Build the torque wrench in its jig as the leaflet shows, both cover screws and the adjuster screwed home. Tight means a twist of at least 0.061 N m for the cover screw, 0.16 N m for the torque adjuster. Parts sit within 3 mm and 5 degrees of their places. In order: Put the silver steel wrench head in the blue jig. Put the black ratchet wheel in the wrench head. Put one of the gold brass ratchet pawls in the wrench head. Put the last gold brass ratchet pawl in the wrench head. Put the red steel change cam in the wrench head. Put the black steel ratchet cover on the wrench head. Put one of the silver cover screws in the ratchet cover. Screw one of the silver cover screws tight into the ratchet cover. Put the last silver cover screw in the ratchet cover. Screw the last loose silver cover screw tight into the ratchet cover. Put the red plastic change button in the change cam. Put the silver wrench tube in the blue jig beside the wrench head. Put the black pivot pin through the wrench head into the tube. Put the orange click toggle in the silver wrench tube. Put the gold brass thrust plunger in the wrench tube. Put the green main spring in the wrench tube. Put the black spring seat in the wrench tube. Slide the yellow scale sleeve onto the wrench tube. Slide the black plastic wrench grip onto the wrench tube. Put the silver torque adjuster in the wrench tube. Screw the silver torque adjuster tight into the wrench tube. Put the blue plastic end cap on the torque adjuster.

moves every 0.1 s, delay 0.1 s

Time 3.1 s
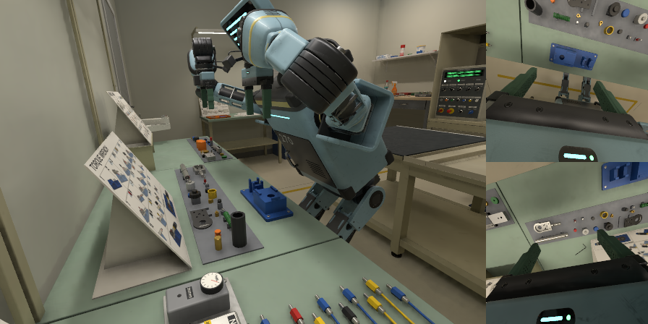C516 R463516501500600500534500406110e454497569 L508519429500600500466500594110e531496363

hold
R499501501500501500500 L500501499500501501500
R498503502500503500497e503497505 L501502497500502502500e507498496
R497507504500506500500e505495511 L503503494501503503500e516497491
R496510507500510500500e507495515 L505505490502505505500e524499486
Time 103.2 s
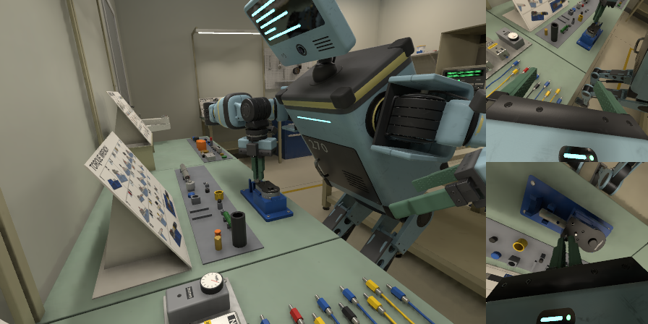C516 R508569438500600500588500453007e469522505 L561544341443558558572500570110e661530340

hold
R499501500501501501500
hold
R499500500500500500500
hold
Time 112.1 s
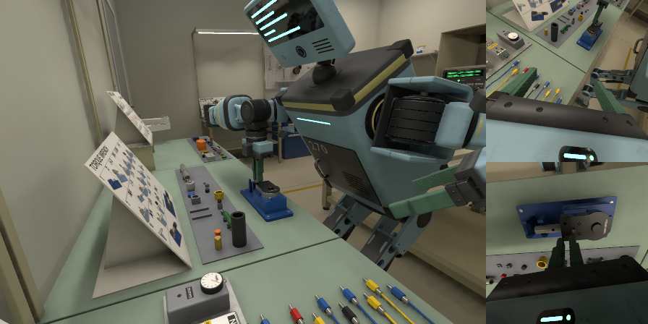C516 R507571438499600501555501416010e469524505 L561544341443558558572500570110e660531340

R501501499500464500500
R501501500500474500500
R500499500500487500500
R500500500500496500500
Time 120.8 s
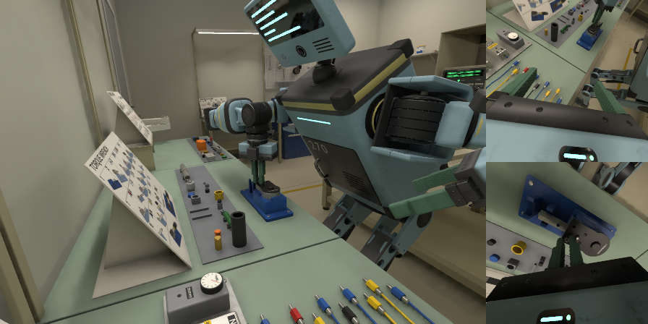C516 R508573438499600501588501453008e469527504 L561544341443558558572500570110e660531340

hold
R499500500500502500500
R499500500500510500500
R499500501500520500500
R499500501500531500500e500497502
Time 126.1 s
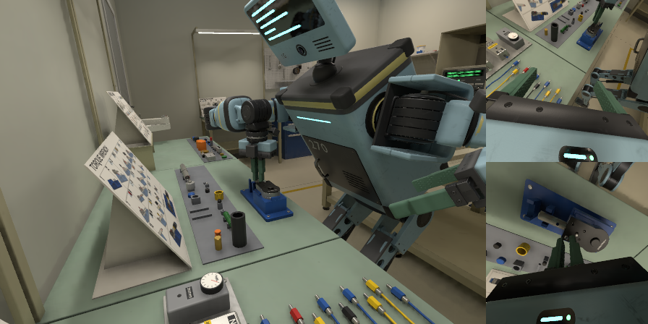C516 R507571438499600501586501449011e470526504 L561544341443558558572500570110e660530340

hold
hold
R500502500
R500503499
R500504499
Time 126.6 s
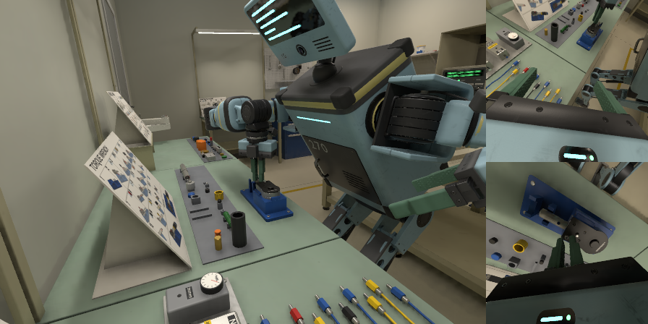C516 R507571438499600501588501453011e470526504 L561544341443558558572500570110e660530340

R500504500
hold
R501501500
R501501500
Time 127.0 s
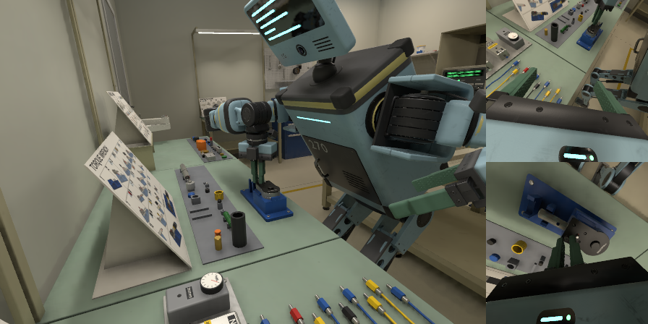C516 R507572438499600501588501453011e470527504 L561544341443558558572500570110e660530340

hold
hold
R500500500500500500489
hold
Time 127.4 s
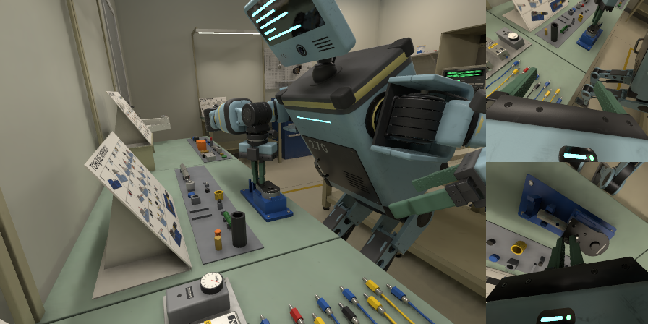C516 R508573438499600501588501453011e470527504 L561544341443558558572500570110e660530340

hold
hold
R500500500500502500500
R500500500500510500500
R499500500500520500500
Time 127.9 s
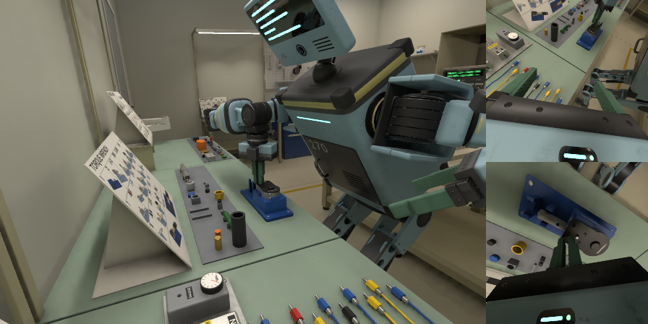C516 R507573438499600501588501452007e470527504 L561544341443558558572500570110e660530340

R499500501500531500500
R499500501499541501500
R500500501499544501500e500498502
R500500502500545500500e499498502
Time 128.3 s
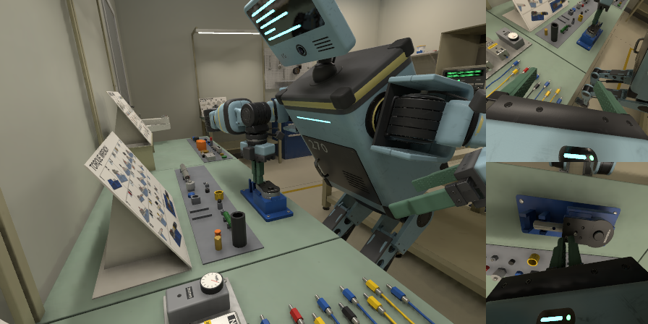C516 R507573439499600501557501418007e470528505 L561544341443558558572500570110e660530340

R500500502500545500500e500500502
R501501502500546500500e500501502
R501501502499546500500
R501501502500545500500
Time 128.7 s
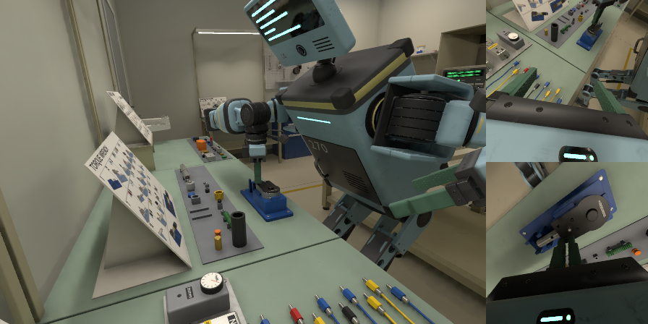C516 R507573439500600501491501400007e470527506 L561544341443558558572501570110e660531340

R501501501500545500500
R501501501500545501500
R501501501500546501500
R501501501500546500500e500499501
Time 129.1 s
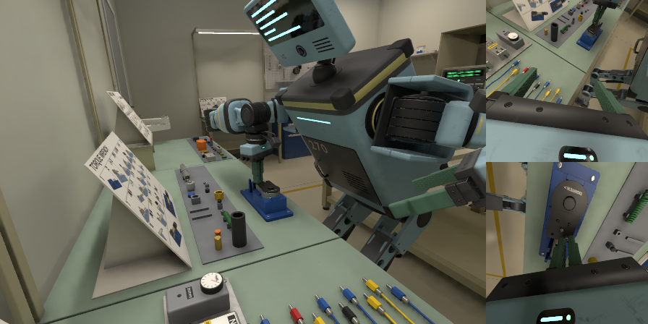C516 R507573440500600501430500429007e469528506 L561544341443558558572500570110e660531340

R501501500500545500500e500498501
R501501500500545501500
R501501499500546501500
R501501499500544501500
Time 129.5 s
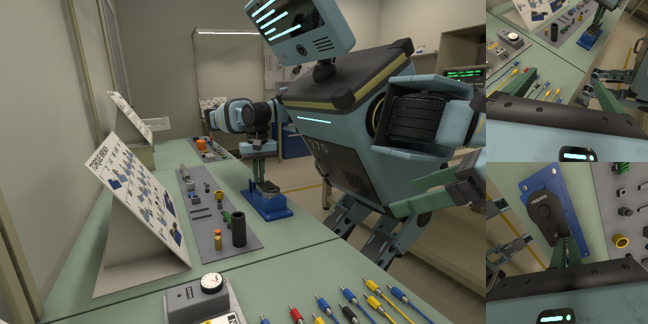C516 R508573441500600501400500491007e470528506 L561544341443558558572500570110e660530340

R501501499500535501500
R501501499500526501500
R500501500500514501500
hold
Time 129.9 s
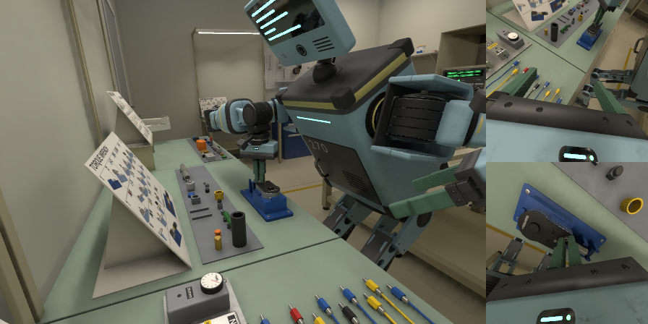C516 R509573441500600501410499544007e470528505 L561544341443558558572500570110e660530340

R500501500500500500500
hold
R500501500500499500515
R500501500500499500504
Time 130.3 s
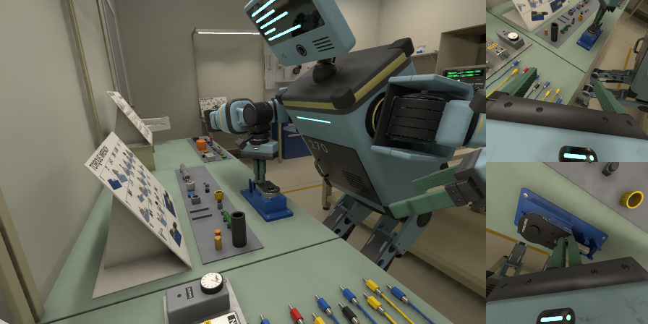C516 R509573440500600501412499548007e470528505 L561544341443558558572500570110e660530340

R499500500
R500496500
R500493501500498500500
R500495500500490500500
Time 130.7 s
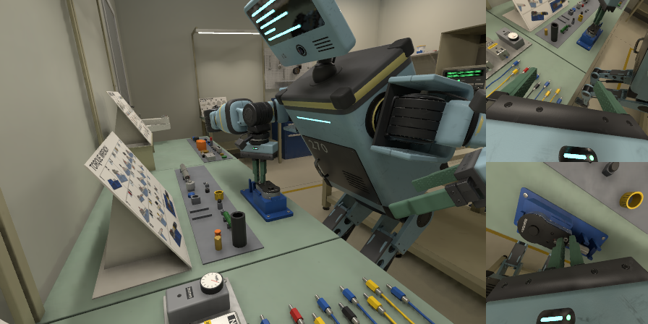C516 R509572441500600501412499547011e470528506 L561544341443558558572500570110e660530340

R499498500500480500500
R499499500500469500500
R498500500500460499500e500497501
R498500500500455499500
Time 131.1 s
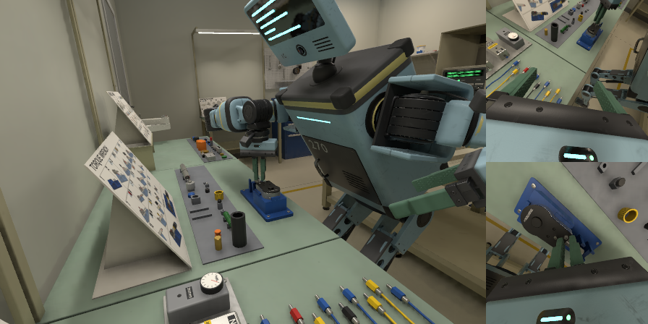C516 R508571441499600501402499520011e470527506 L561544341443558558572500570110e660530340

R498500500500454500500
R498500499500455500500
R498500499501455500500
R499500499501454500500
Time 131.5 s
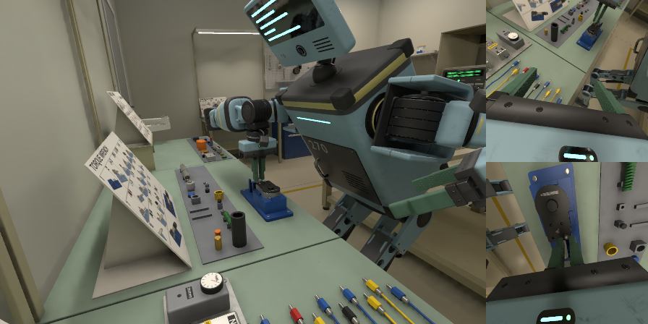C516 R507571440500600501412500453011e469527506 L561544341443558558572500570110e660531340

R499500498500455499500
R499500497500455499500
R499500498500454499500e500497499
R500500498500454500500
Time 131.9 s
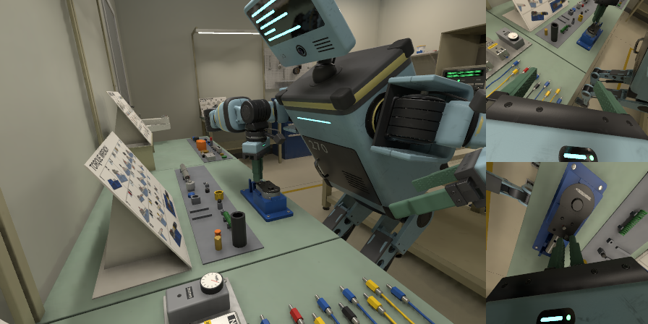C516 R507571440500600501463501407011e470528505 L561544341443558558572500570110e660531340

R500500498500455500500
R500500498500455499500
R500500498500455499500
R501500499500455500500
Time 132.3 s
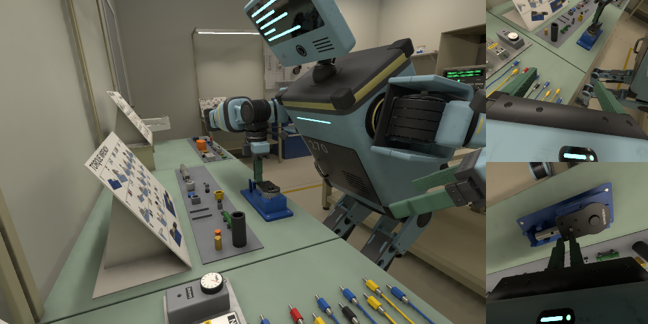C516 R507571439500600501531501405011e470528505 L561544341443558558572500570110e660531340

R501500499500456500500
R501500499501464500500
R501500499501475500500
R501500500500486500500
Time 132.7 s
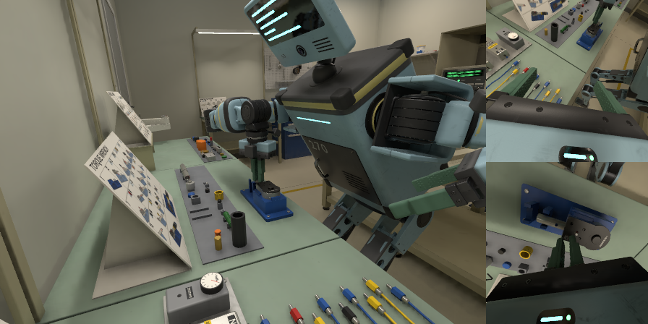C516 R507571438500600501582501442011e470528504 L561544341443558558572500570110e660531340

hold
hold
hold
R500502500
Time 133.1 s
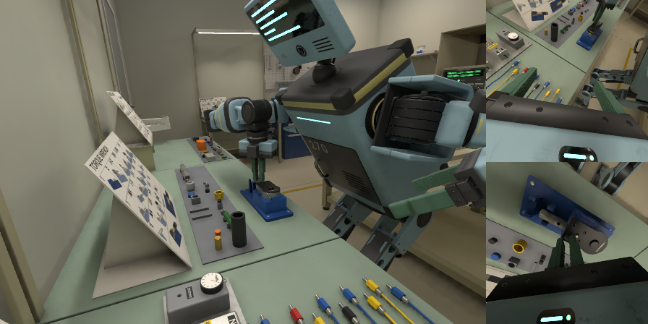C516 R508571438499600501588501453011e470528504 L561544341443558558572500570110e660531340

R500504500
R500505500
R500504500
R500503500
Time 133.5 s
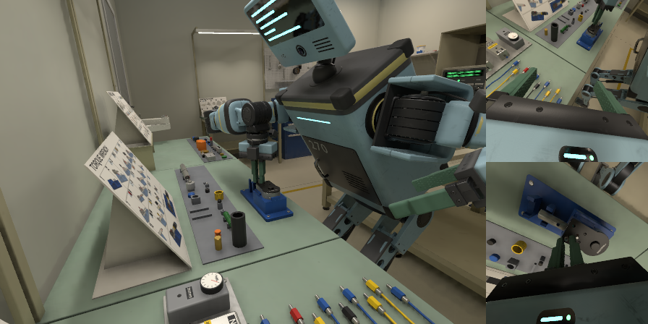C516 R508573438499600501588501453011e470529504 L561544341443558558572500570110e660531340

R500502500
hold
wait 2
R500500500500500500489
hold
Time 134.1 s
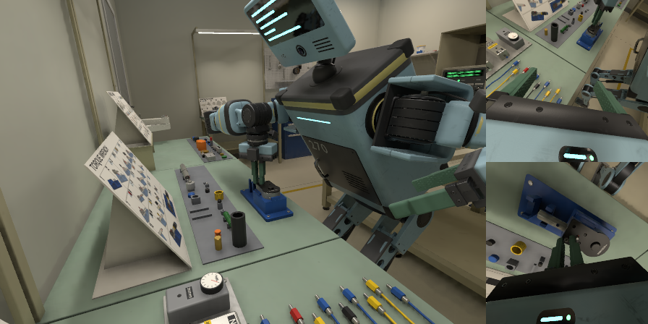C516 R508573438499600501588501453011e470530504 L561544341443558558572500570110e660531340

hold
hold
R500500500500502500500
R500500500500510500500e500497501
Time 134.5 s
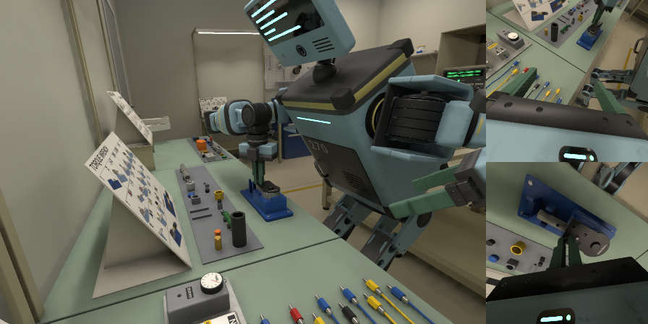C516 R508573438499600501588501452007e470530504 L561544341443558558572500570110e660531340

R499500500500520500500e500497501
R499500501500531500500e500499502
R499500501500541501500e499500502
R499500502500545501500
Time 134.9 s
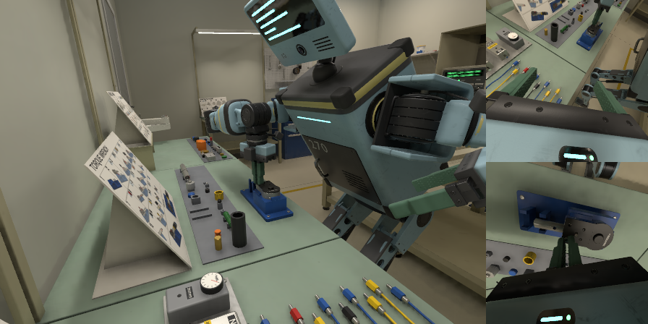C516 R507573438500600501564501423007e470529504 L561544341443558559572500570110e660530340

R499500502500545501500
R499500502500545500500
R499500502499545500500
R500500502500545501500
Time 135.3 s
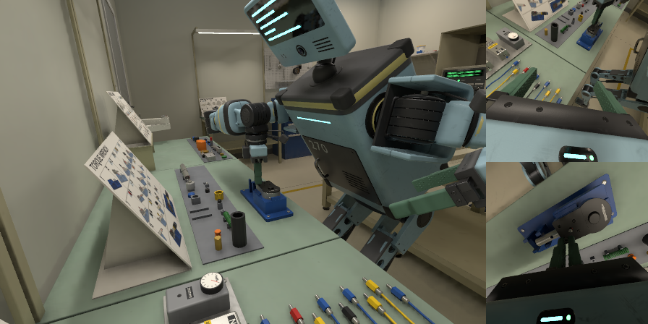C516 R507573439500600501500501400007e470530505 L561544341443558558572500570110e660531340

R500500502500546501500
R500500502500546501500
R501500502500545501500e500497501
R501500501500545501500
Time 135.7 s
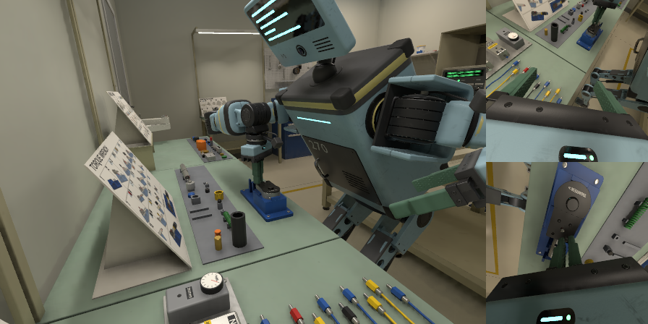C516 R507573440500600501436501423007e470531506 L561544341443558558572500570110e660531340

R501500501500545500500
R502500501500545500500
R502500501500546501500
R502500500500546501500e498487500
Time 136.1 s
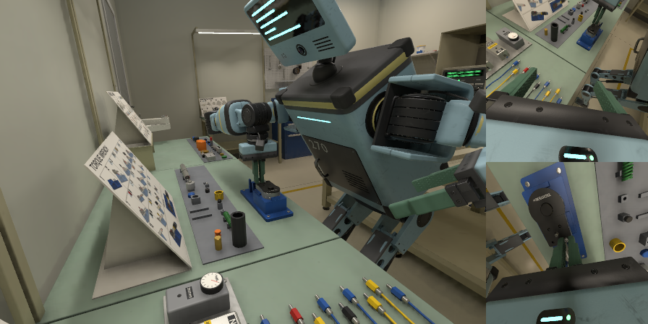C516 R508573440500600501402500482007e470530506 L561544341443558559572500570110e660530340

R502500500500544501500e498482501
R501500500500535501500e499491500
R501500500500525500500e500497500
R500500500500514500500
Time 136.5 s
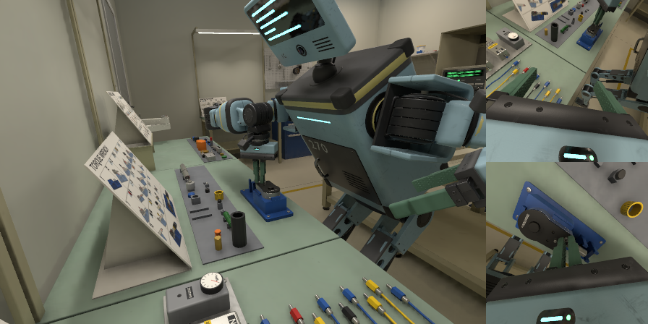C516 R509573440499600501409499540007e469526506 L561544341443558558572500570110e660530340

hold
hold
hold
R500500500500500500514
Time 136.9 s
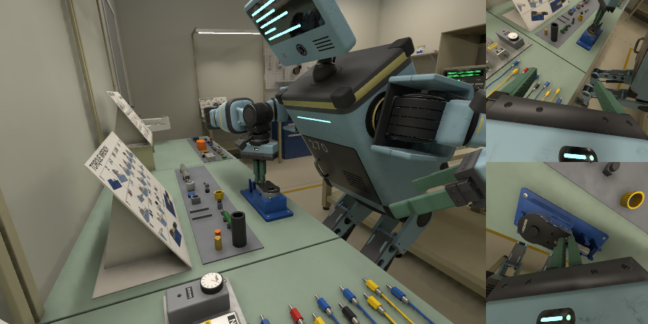C516 R509573440500600501412499548007e470526506 L561544341443558559572500570110e661530340

R500500500500500500504
R500498500
R501494500
R500493500500494500500
